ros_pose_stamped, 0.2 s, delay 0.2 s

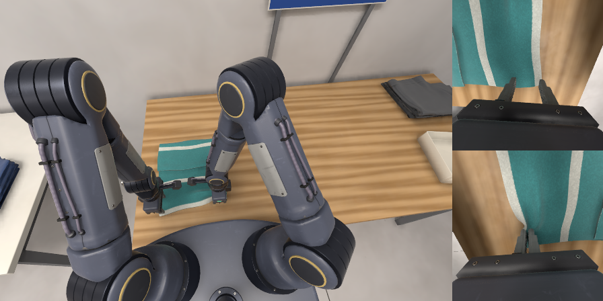R 308 -18 16, 0 1 -100, 100 -3 0, 4. L 298 198 38, 0 0 -100, -100 3 0, 48. Base. Head -8 58. Camera 40 -9 779, 52 -7 -85, -14 -99 0
right_pose: {position: {x: 0.3080, y: -0.0177, z: 0.0158}, orientation: {x: -0.718, y: -0.696, z: -0.003, w: 0.002}}
right_gripper: {position: 0.0040}
left_pose: {position: {x: 0.2981, y: 0.1978, z: 0.0384}, orientation: {x: -0.697, y: 0.717, z: 0.001, w: 0.001}}
left_gripper: {position: 0.0481}
base: {forward: 0.0000, left: 0.0000, turn_left: 0.000}
head: {pan: -0.139, tilt: 1.012}

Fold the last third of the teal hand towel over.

right_pose: {position: {x: 0.3084, y: -0.0189, z: 0.0134}, orientation: {x: -0.718, y: -0.696, z: -0.002, w: 0.001}}
right_gripper: {position: 0.0000}
left_pose: {position: {x: 0.2984, y: 0.1914, z: 0.0232}, orientation: {x: -0.697, y: 0.717, z: 0.001, w: 0.002}}
